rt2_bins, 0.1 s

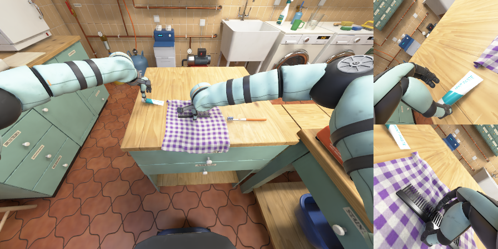R 635 -64 823, 0 0 -100, 100 1 0, 17, tips 15 18 92, 15 58 91, 5 38 53. L 729 157 876, 1 0 -100, -99 15 -1, 47, tips 12 -9 104, 18 -69 105, 4 -69 106. Base. Head -3 34. Camera 220 -4 1245, 64 -4 -76, -5 -100 1

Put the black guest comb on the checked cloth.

0 128 128 128 128 128 128 210 128 126 129 128 131 129 128 128 128 128 128 128 128 128 128 105 128 128 128 128 128 128 128 128 128 128 128 128 128 128
